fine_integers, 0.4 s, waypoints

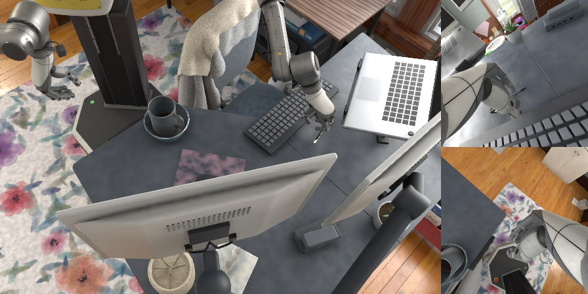R 439 87 256, -34 39 -85, 62 -59 -52, 20, tips 16 33 135, 25 69 135, 7 69 135, -12 69 131. L 383 836 46, 2 -3 -100, -62 -79 1, 9, tips 17 -33 122, 18 -69 124, 7 -47 80, -11 -44 71. Camera 1067 512 1095, -48 1 -88, -5 100 3
43939,8653,25589,-24071,-10139,2287,2001,1562,3293,13455,2509,6890,13512,685,6937,13533,-1151,6892,13132,38346,83622,4568,29537,-10204,474,918,1673,-3262,12209,1787,-6924,12407,655,-4676,8015,-1091,-4357,7140

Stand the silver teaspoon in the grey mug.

43936,8620,25591,-24062,-10142,2298,2059,1509,3282,13453,2512,6895,13511,686,6920,13526,-1149,6898,13130,37609,85750,3464,30255,-9389,107,932,1633,-3319,12162,1740,-6904,12400,642,-4655,8075,-1135,-4359,7124
